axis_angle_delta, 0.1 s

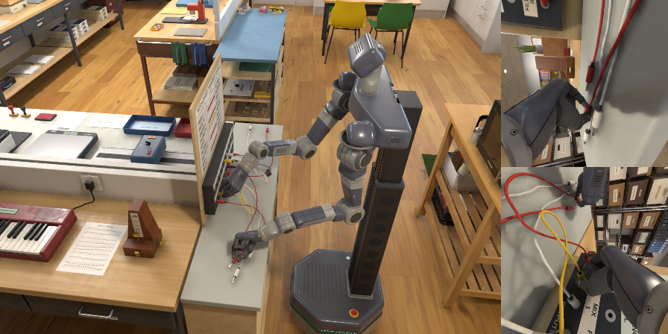R 576 140 103, 70 -1 -72, 1 100 0, 0, tips 17 36 124, 16 58 125, 7 45 63, -10 41 57, -22 41 51. L 489 407 13, 38 61 -70, -90 42 -13, 1, tips 14 -36 123, 16 -59 124, 7 -45 63, -10 -43 56, -22 -41 51. Base. Camera 316 1390 1222, 9 -79 -61, -99 -11 -1

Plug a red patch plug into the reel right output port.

right position: 1.0 -0.2 0.0; rotation: 0.12 -0.69 -0.71 0.6; gripper: 0.0; thumb: 0.1 1.6 -0.6; index: 0.3 -1.6 -0.6; middle: 0.0 0.0 0.0; ring: 0.0 0.0 0.0; little: 0.0 0.0 0.0
left position: 0.0 -0.1 -0.4; rotation: -0.68 0.73 0.00 0.5; gripper: 0.0; thumb: 0.8 -1.3 -0.5; index: 0.2 1.4 -0.5; middle: 0.0 0.0 0.0; ring: 0.0 0.0 0.0; little: 0.0 0.0 0.0
base: 0.0 0.0 0.0
